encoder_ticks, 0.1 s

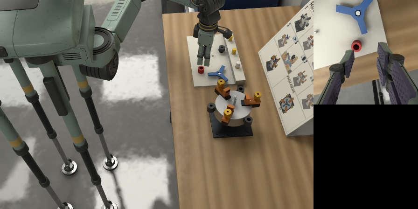R joints -69 103 68 118 -112 -103 145, 613 52 113, 0 0 -100, -33 -94 0, 37. Torso joints 605. Base. Camera 409 -854 1009, 1 61 -79, 100 -6 -4
1262,3216,2820,3388,772,878,3702,37,605,0,0,2048

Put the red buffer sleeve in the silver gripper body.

1224,3180,2859,3415,820,896,3701,37,606,0,0,2048
